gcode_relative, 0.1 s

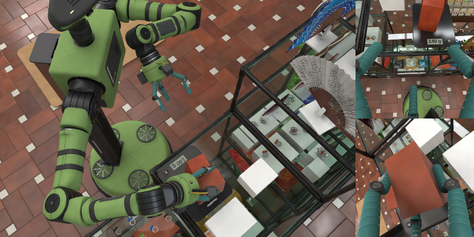R 487 -397 160, 61 44 -66, 59 -81 0, 63. L 360 -156 181, 52 -59 -61, -45 -80 39, 102. Camera 445 -636 1077, -7 42 -90, 99 11 -3

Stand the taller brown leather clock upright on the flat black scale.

T1 G91 G1 X-3.6 Y-0.9 Z-7.6 A0.0 B0.0 C0.0 S53.7
